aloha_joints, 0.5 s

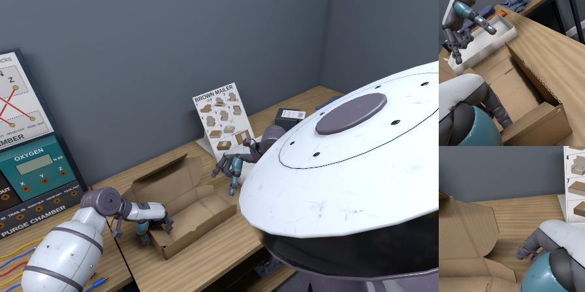R joints 52 54 -26 118 62 -62 62, 682 -198 100, -4 64 -77, 98 -11 -15, 84, tips 21 -12 152, 22 129 153, 9 55 93. L joints 78 42 -57 101 89 -71 -42, 670 86 32, 0 0 -100, -2 100 0, 28, tips 21 -24 153, 22 -91 155, 9 -55 93. Torso joints 454. Base. Camera 16 202 808, 70 -42 -57, -56 -82 -9
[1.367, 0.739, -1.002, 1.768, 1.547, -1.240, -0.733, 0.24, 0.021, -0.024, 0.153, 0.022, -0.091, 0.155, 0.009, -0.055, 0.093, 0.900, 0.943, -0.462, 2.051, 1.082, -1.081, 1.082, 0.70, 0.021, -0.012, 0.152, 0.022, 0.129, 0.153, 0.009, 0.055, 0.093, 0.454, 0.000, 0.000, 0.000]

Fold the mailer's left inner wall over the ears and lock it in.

[1.365, 0.740, -1.002, 1.767, 1.549, -1.238, -0.735, 0.22, 0.022, -0.026, 0.154, 0.022, -0.091, 0.155, 0.008, -0.055, 0.093, 0.994, 0.943, -0.528, 2.025, 1.165, -1.120, 0.786, 0.48, 0.021, 0.006, 0.153, 0.021, 0.113, 0.155, 0.009, 0.054, 0.093, 0.454, 0.000, 0.000, 0.000]
